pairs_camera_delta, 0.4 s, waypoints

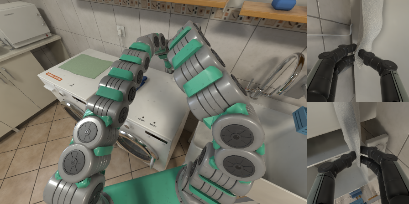R 322 -149 821, 44 52 73, 54 -81 25, 1, tips 0 -9 144, 12 9 145, -12 8 146. L 160 -231 896, 47 32 82, -49 87 -6, 0, tips 0 8 144, 12 -9 146, -12 -6 146. Camera 639, 0 -66 -75

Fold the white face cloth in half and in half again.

R: position x=+0 y=+1 z=+0 rotation rx=-0.1 ry=+0.0 rz=+0.1 grip=-1 thumb thumb_x=+0 thumb_y=+30 thumb_z=-19 index index_x=+0 index_y=-24 index_z=-13 middle middle_x=+0 middle_y=-26 middle_z=-15 | L: position x=-1 y=-3 z=-1 rotation rx=+0.3 ry=+0.0 rz=-0.1 thumb thumb_x=+0 thumb_y=-30 thumb_z=-20 index index_x=+0 index_y=+24 index_z=-13 middle middle_x=+0 middle_y=+24 middle_z=-14
